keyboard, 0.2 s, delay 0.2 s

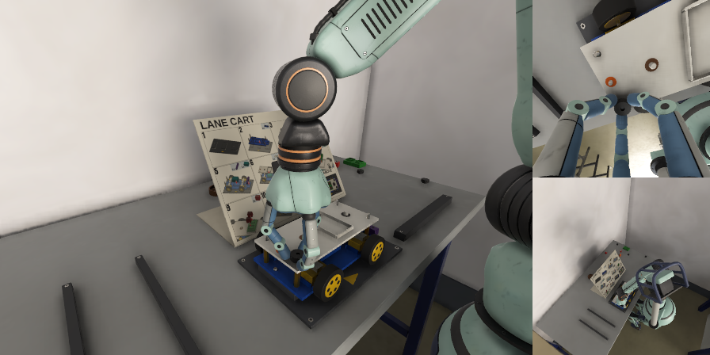R 47 268 350, 1 100 0, 97 -1 -23, 22, tips 0 -15 147, 16 9 147, -20 12 147. Base. Camera 360, 0 37 93, 100 0 0

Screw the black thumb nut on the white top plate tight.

> w1 e24 x19 thumb 0 5 -2 index -7 -3 -3 middle 6 -4 -3
